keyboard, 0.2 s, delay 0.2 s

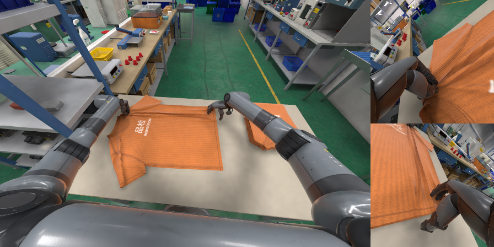R 201 630 563, -1 100 0, -74 -1 67, 73, tips 17 2 123, 28 91 125, 6 91 125, -17 91 121. L -410 639 600, 0 100 1, -5 1 -100, 0, tips 17 -32 124, 24 -49 124, 6 -49 125, -13 -48 121. Base. Head 5 52. Camera 657, 0 79 62, 100 0 0

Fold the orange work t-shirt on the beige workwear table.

R> x1
